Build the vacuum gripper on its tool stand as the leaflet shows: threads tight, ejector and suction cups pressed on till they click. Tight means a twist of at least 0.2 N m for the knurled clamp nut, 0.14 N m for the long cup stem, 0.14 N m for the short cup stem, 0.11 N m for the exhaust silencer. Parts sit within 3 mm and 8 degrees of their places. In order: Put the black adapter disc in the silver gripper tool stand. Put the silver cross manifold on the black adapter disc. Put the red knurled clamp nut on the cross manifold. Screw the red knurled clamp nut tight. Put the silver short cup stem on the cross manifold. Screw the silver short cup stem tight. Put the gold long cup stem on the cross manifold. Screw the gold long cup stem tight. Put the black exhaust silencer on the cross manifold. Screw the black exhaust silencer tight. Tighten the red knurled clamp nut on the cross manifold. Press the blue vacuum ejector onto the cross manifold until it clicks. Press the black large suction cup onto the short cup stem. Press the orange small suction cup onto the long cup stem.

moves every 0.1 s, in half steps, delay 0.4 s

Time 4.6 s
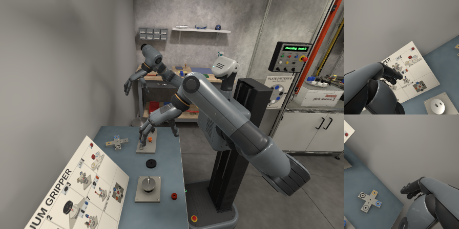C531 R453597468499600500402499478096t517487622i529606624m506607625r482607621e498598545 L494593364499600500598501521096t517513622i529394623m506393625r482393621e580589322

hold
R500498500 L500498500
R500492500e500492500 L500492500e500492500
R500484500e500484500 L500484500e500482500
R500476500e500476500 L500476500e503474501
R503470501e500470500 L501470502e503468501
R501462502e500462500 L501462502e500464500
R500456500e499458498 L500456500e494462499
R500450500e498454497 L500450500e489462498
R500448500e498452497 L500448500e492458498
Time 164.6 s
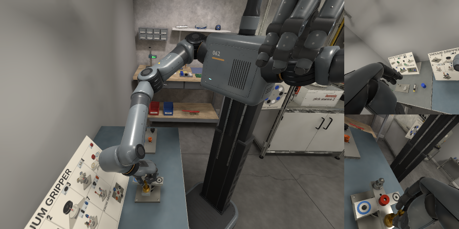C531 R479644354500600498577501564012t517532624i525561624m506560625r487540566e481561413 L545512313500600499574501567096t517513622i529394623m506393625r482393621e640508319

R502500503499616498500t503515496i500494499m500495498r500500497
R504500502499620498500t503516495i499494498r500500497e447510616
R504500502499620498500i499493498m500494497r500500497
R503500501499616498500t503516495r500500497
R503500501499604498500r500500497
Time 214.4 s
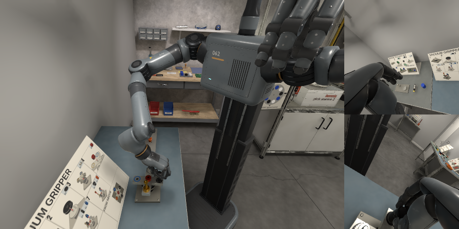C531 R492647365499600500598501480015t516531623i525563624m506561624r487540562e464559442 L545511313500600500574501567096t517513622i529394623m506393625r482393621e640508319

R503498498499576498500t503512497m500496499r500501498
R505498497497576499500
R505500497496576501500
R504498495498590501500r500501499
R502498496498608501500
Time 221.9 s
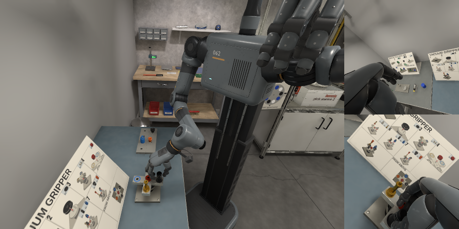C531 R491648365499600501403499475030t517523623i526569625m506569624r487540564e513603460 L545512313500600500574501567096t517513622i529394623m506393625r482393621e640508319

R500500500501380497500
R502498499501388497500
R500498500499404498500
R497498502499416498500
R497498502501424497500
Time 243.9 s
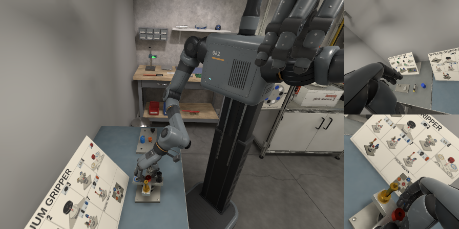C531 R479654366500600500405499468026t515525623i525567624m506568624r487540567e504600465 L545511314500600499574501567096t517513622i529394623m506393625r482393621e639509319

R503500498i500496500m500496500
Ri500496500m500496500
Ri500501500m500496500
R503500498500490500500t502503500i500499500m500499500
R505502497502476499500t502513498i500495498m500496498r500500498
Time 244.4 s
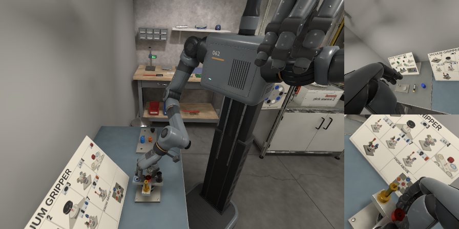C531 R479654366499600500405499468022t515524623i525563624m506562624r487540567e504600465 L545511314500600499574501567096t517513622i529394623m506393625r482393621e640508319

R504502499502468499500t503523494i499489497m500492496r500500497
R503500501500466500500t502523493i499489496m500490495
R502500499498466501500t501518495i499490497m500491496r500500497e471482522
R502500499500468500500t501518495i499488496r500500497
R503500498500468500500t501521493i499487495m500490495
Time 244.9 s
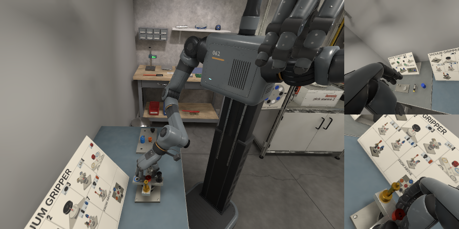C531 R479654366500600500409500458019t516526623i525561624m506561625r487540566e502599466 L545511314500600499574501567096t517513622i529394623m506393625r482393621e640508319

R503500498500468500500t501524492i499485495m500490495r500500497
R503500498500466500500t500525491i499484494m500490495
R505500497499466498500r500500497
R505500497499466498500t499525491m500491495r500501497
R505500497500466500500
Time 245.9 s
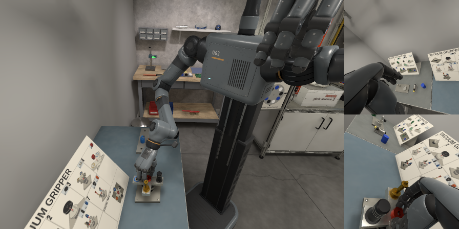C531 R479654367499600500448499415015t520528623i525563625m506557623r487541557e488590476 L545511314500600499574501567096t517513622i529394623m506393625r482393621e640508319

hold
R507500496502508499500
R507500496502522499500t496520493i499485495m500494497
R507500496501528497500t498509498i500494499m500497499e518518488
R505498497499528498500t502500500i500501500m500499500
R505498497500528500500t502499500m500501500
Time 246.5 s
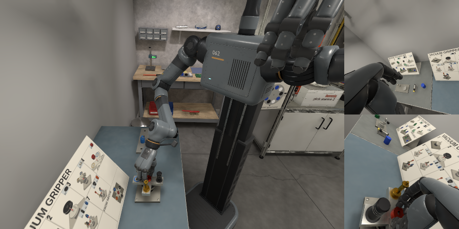C531 R479654367499600500450499414015t520528623i525563625m506557623r486543557e487589476 L545511314500600499574501567096t517513622i529394623m506393625r482393621e640508319

R504498495500530500500t502499500i500502500
R503498498500532500500t501498500i500502500m500502499
R502498499500530500500t501496500i500505500m500504499
R502498499500520500500t499493500i501507500m500512500r500498504
Rt498495500m500513500r500499505
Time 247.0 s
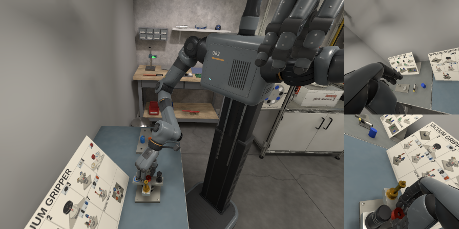C531 R479654366499600500431499428019t518526623i525565625m506559624r486543557e493594474 L545511314500600499574501567096t517513622i529394623m506393625r482393621e640509319

Rt498499500r500499505 L498500501
Rm500503500r500499505
R498500501m500499500r500499505
Rr500499504
R500502500
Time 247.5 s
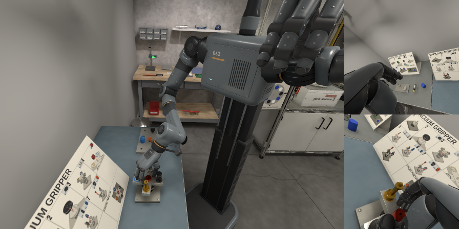C531 R480653366499600500418499443034t518520623i526571625m506570624r487541560e498597470 L545511313500600499574501567096t517513622i529394623m506393625r482393621e640509319

R500504500
R500506500
R500506500
R500500500m500499501
hold
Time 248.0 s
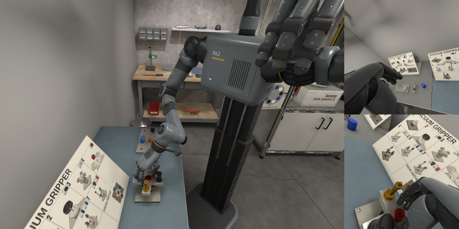C531 R479654366499600500417499443035t517521623i526572625m506573624r487540566e498597470 L545511313500600499574501567096t517513622i529394623m506393625r482393621e640509319

Ri500499499
R500500500
hold
hold
hold
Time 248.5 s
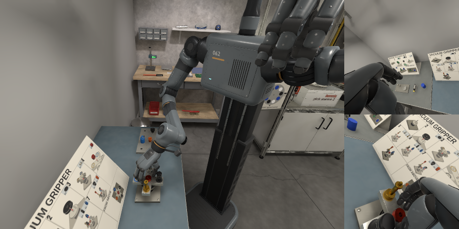C531 R479654366499600500417499444035t517521623i526572625m506572625r487540566e498597470 L545511314500600499574501567096t517513622i529394623m506393625r482393621e639509319

R500502500500498500500i500501501
R500502500500488500500
R501502502500480500500
R501502502500486500500m500501500
R500502500500494500500t499501501
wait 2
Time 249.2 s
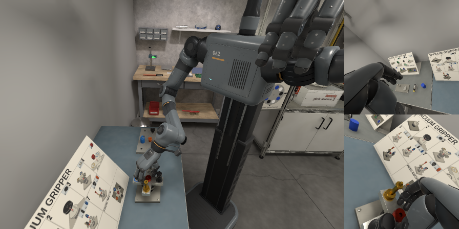C531 R479654366499600500420499441034t517521623i526572625m506572625r487540566e497597471 L545511314500600499574501567096t517513622i529394623m506393625r482393621e639509319

R498500501498504497500
R497496502494510494500
R496496505486516490500
R496498505481522486500
R498498504487528492500
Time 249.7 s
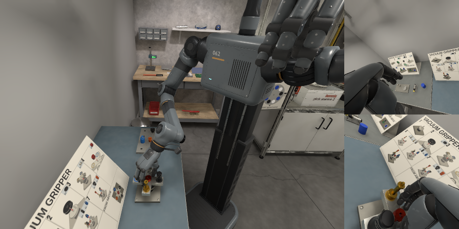C531 R480654366499600500424499435034t517522624i526572625m506572625r487540566e496596472 L545511314500600499574501567096t517513622i529394623m506393625r482393621e640509319

R501498502496534498500t500505500i500496500m500497500
R503500501500538500500t500507500i499493500m500494500
R502500499500536500500e525514476
R499500498500522500500t500502499i499493499m500494499
R499500498t501501499i499493499m500494499
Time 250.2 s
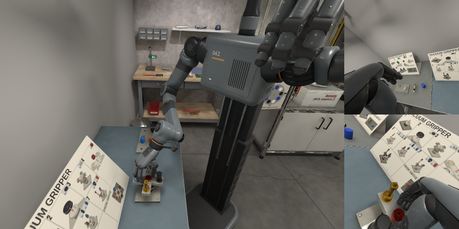C531 R479653366506599489414500449034t516522624i526572625m506572625r487540566e501598475 L545511314500600499574501567096t517513622i529394623m506393625r482393621e639509319

Rm500495500
Ri500500501m500496500
Rt500505499i500499500m500500499
Rt501512497i500496498m500498498r500500498
Rt501516496i499493497m500496498r500500497
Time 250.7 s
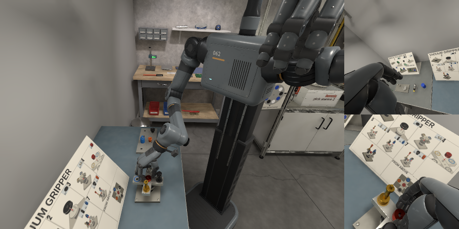C531 R479653366504599487404500471021t516526624i525563625m506564624r487540566e506601470 L545512313500600500574501567096t517513622i529394623m506393625r482393621e639509319

hold
Rm500494498r500500497
Rr500500497
R498498501500492500500t502521493i499489496m500491496
R498500501500480500500t503528490i499486495m500488495r500500497
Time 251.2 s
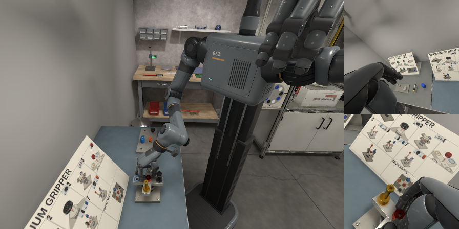C531 R479653366504599487405500470018t517528623i525562624m506563624r487540565e506601470 L545512313500600499574501567096t517513622i529394623m506393625r482393621e639509319

R498500501500470500500t503530489i499485495m500487495
R498498501500468500500m500488495r500501497
R497498499500466500500
R497500499498466501500t499529488i499484494r500501498
R499498498498472501500
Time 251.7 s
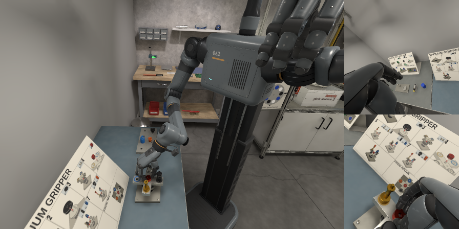C531 R479653366505599488407500464017t517528623i525561624m506562624r487540561e505600472 L545512313500600499574501567096t517513622i529394623m506393625r482393621e640509319

hold
Rt498529489r500501499
hold
hold
R497500499500484500500
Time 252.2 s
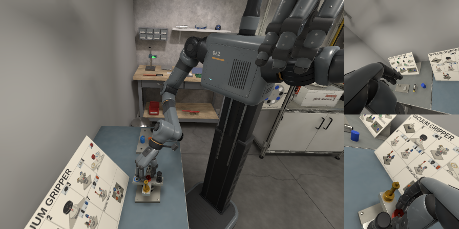C531 R479653366507599489420499440016t520529623i525562625m506561624r487542557e498596476 L545511314500600499574501567096t517513622i529394623m506393625r482393621e639509319

R497500499500472500500t498529488
R497500499500466500500
R497500499500466500500e458470509
R497500499500468500500
R496500501500472500500
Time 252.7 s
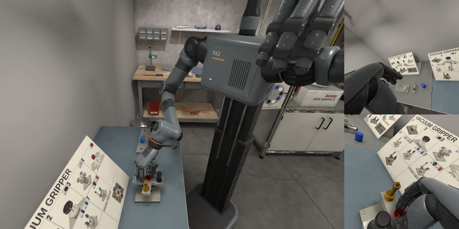C531 R479653366508599490424499435016t519529623i525562624m506561624r486542556e497595477 L545511313500600499574501567096t517513622i529394623m506393625r482393621e639509319

R496500501500482500500
hold
hold
R498500501
hold
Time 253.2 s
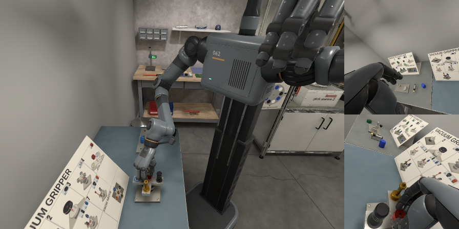C531 R480653366510599492445499416016t515529623i525561624m506562624r486542556e488589479 L545511314500600499574501567096t517513622i529394623m506393625r482393621e640509319

hold
hold
Rt503525492i499488496m500488495
Rt501511497i500495498m500495498
R496500501t500499500i500501500m500501500
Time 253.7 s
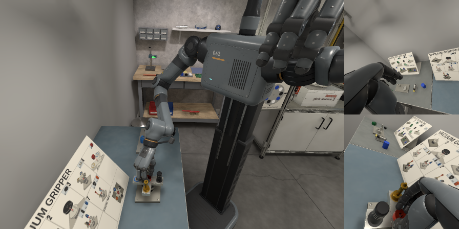C531 R480653366511599493447499415016t514529623i525561624m506563624r486542556e487588479 L545511313500600499574501567096t517513622i529394623m506393625r482393621e640509319

Rt500499500i500501500
Rt500499500i500502500m500502500
R497500502t500499500i500502500m500502500
Rt500497499i500505500m500504500r500500501
Rt501494500i501510500m500507500r500499505
Ri501508500
Rt501498500r500499505
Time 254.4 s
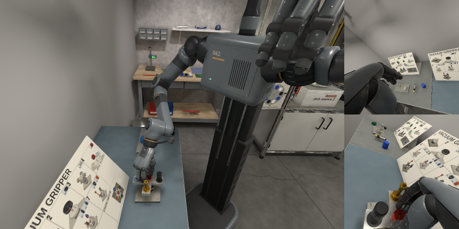C531 R479653366511599493447499415022t515526623i525563624m506565624r486542556e487588479 L545511313500600499574501567096t517513622i529394623m506393625r482393621e640509319

Rt501500500i500501500r500499505
R500500500500504500500r500499505
R500500500500512500500
R501500502500522500500
R503500501501530502500r500500501
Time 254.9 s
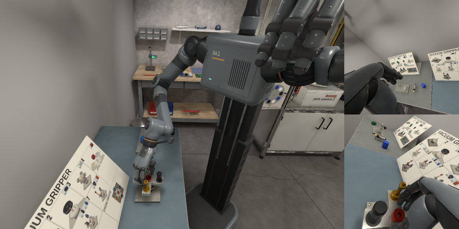C531 R479653366511599493447499415035t516521623i526572624m506572624r487541562e486588479 L545512313500600499574501567096t517513622i529394623m506393625r482393621e640509319

R502500499506534506500
R502500496508534509500
R503502498512534511500
R503502498515532512500
R502502496510522508500e512512468
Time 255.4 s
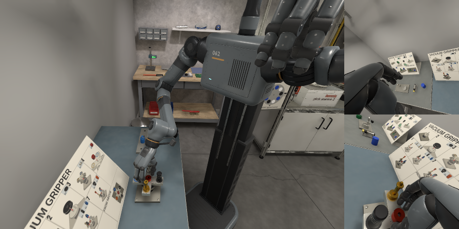C531 R479653366509599492433500426035t517521623i526572624m506572624r487540566e491591478 L545511314500600499574501567096t517513622i529394623m506393625r482393621e640509319

R502502499505510504500
R498504501501504502500
R498504501
hold
Rt500501500
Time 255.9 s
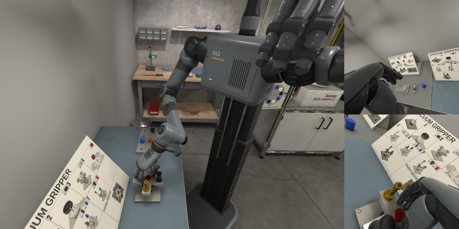C531 R479654366500600500416500446035t517521623i526572624m506572624r487540567e499598470 L545512313500600499574501567096t517513622i529394623m506393625r482393621e640509319

R500502500500490500500
R500502500500480500500
R498502501500482500500
hold
R499502503t500500501
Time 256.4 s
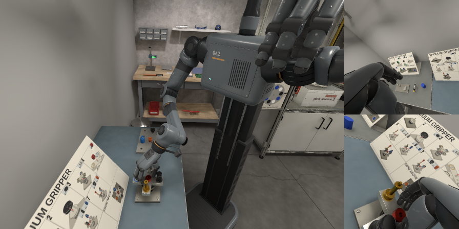C531 R479654366499600500416499446034t517521623i526572624m506572624r487540567e499598469 L545511314500600499574501567096t517513622i529394623m506393625r482393621e640509319

hold
R500500500
R498482501500496500500
R496458501500488500500t499498500i500501500m500501500
R483454499500464500500t500493499i501506500m500506500
R468468499500434500500e424442531
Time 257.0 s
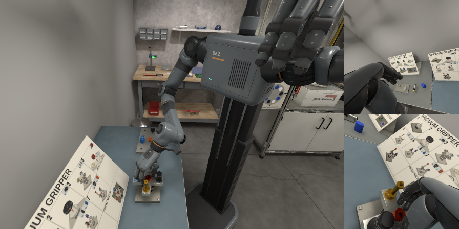C531 R479654366500600500421500438033t517522624i526572624m506572624r487540567e497596471 L545511314500600499574501567096t517513622i529394623m506393625r482393621e640509319

R461490502500416500500e408420527
R458508501500412500500
R462530501499424498500
R471548500499444498500
R484552501499468498500
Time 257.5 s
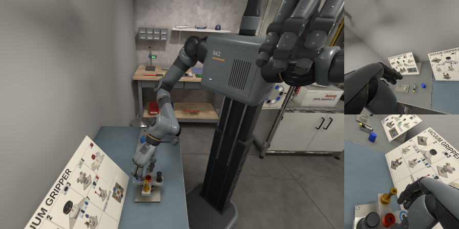C531 R476646366499600500441500419043t517517623i526577624m506576624r487540567e488590476 L545511313500600499574501567096t517513622i529394623m506393625r482393621e639509319

R494542502
R501524502
R501508502500500500500
hold
hold
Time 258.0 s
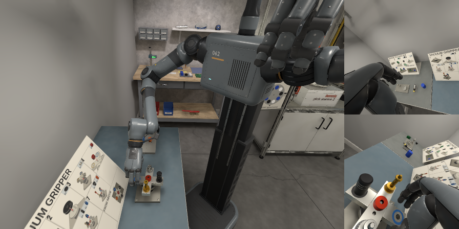C531 R468654366499600500496500400046t517515623i526578624m506578624r487540567e472575473 L545512313500600499574501567096t517513622i529394623m506393625r482393621e640509319

Rt500502500i500499500m500499500
R499500498t500505500i500496500m500495500
hold
Rt500504500i500495500m500495500
Rt500503500i500496500m500495500
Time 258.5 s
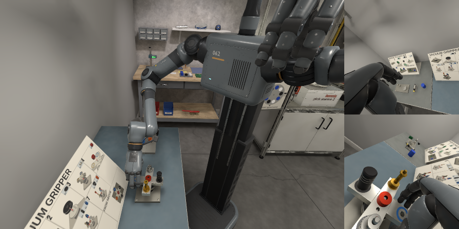C531 R468658366499600500497500400046t517515623i526578624m506578624r487540567e473576472 L545511314500600499574501567096t517513622i529394623m506393625r482393621e640509319

Rt500503500i500496500m500495500
R501500497500496500500t500503500i500496500m500495500
R501500497500494500500t500503500i500496500m500501500
R499500496500494500500t500499500i500496500m500501500
Ri500499500
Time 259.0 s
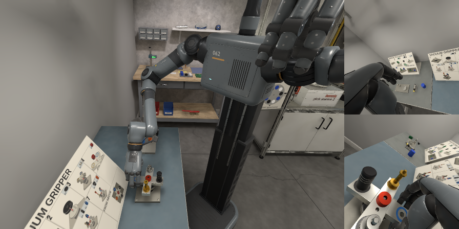C531 R468658366499600500497500400035t517520623i526573624m506572624r487540567e473576472 L545511314500600499574501567096t517513622i529394623m506393625r482393621e640509319

R501500497500498500500t500506499i500499500m500496499r500500499
R501500497500498500500t500514498i500497499m500493498r500500497
Rt501518496i500494498m500491497
Rt501517497m500494498r500500497
Ri499493498m500493498r500500497
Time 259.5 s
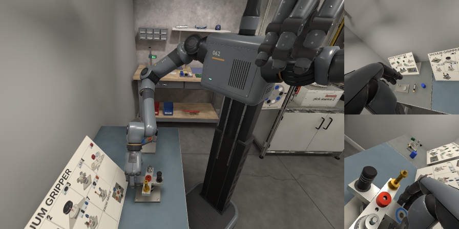C531 R468658365499600500501500400034t517519624i525568625m506570625r487540567e472574471 L545511314500600499574501567096t517513622i529394623m506393625r482393621e640509319

Rr500500497
R499500496r500500497
R498500494r500500497
hold
R500500493i500495499m500494498r500501497
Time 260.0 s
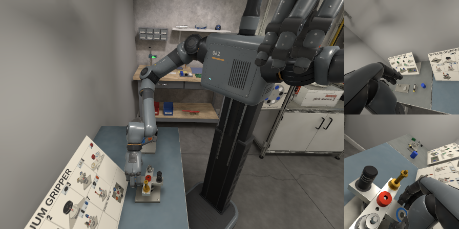C531 R468658365499600500501500400029t517522623i525568624m506567624r487540563e471574471 L545511314500600499574501567096t517513622i529394623m506393625r482393621e639509319

hold
hold
R500498493t502520495i500494499m500494498r500501499
Rt502522494i499493498m500493497
R499498491t502523494m500492497r500501499
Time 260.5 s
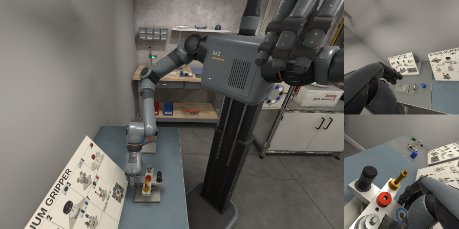C531 R468658365499600500501500400029t517521624i525567624m506566624r487541558e471574470 L545511314500600499574501567096t517513622i529394623m506393625r482393621e639509319

R499496488
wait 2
R499496488t502524494i499493498
R500496486497498499500t502525493i499492498m500492497
hold
R500496486t503526493
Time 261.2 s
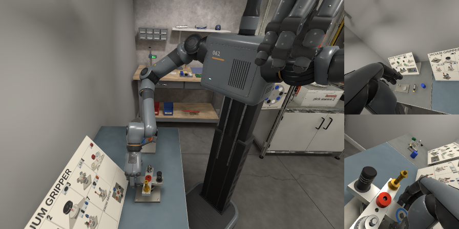C531 R468658365499600501501501400029t517521624i525566624m506566624r486543556e471574470 L545511314500600499574501567096t517513622i529394623m506393625r482393621e639509319

R498496487498500501500
R499496488
hold
hold
R499496491
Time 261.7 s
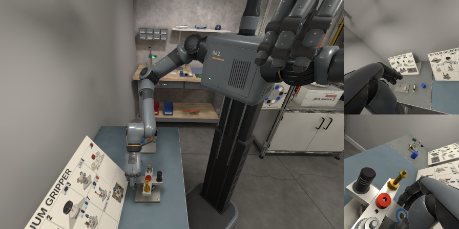C531 R468658364500600501502501400029t516520624i525565624m506565624r486543556e471574469 L545511314500600499574501567096t517513622i529394623m506393625r482393621e639509319

R499496496t503520496i500495499m500494498
R499498498t501507499i500498499m500498499
R498498501t500499500i500500499m500501500
R499498503t500498500i500501500
R499498503t500498500i500502500m500502500
R499498503t500498500m500502500
R501494504t500495500i501507500m500507500r500499502
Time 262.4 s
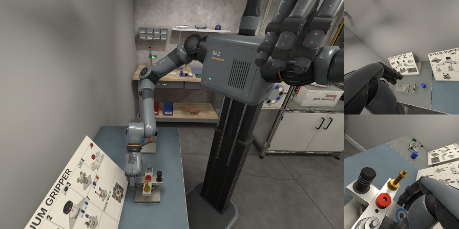C531 R468658364499600500502500400029t516520624i525566624m506566624r486543556e471574470 L545511314500600499574501567096t517513622i529394623m506393625r482393621e640509319

R502480503499506498500t500497500i501508501m500508500r500499505
R508466502498514497500t501506500i500502501m500502501r500498510
R523460502496534493500t501510499i500497500m500496500
R534462501496554491500t501505500i500498500m500499500r500499506
R540466502497566488500t500505500i500498500m500498500r500500502
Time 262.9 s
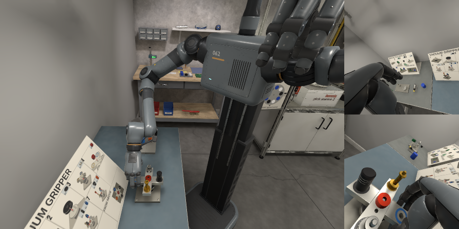C531 R468657365499600500502500400037t516516624i526569624m506570624r486542556e471574471 L545511313500600499574501567096t517513622i529394623m506393625r482393621e640509319

R538476503496568486500t500500501i500501500m500501500
R529502505498556489500
R520528501500538493500t500499500e550538496
R512536499499520496500e529522493
R504532499
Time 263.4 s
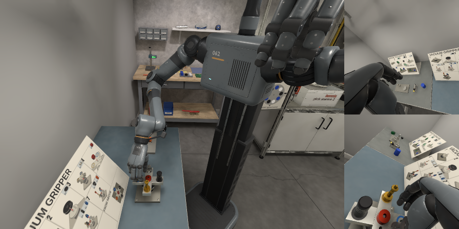C531 R474647366506600496466498406033t517522623i526571625m506572624r487540567e481583479 L545511314500600500574501567096t517513622i529394623m506393625r482393621e639509319

R501518502
hold
hold
hold
R502500499500492500500t500504500i500498500m500498500
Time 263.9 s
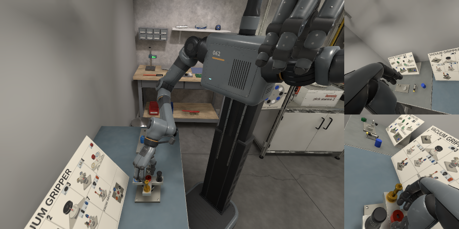C531 R479653366510599492439500421033t517522624i526572624m506572624r487540567e492592479 L545512313500600499574501567096t517513622i529394623m506393625r482393621e640509319

R502502499500482500500t500506500i500496500m500495500
R499500498500480500500
R498500501500486500500t500505500i500496500m500495500
R500498500500492500500t500499500i500496500m500495500
Ri500496500m500495500
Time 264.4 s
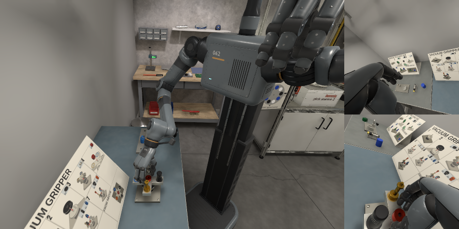C531 R479653366510599492441500419033t517522624i526572624m506572624r487540567e492592479 L545511314500600499574501567096t517513622i529394623m506393625r482393621e640509319

Ri500496500m500495500
Ri500496500m500499500
Ri500496500m500501500
Ri500496500
R501500502499502498500i500498500
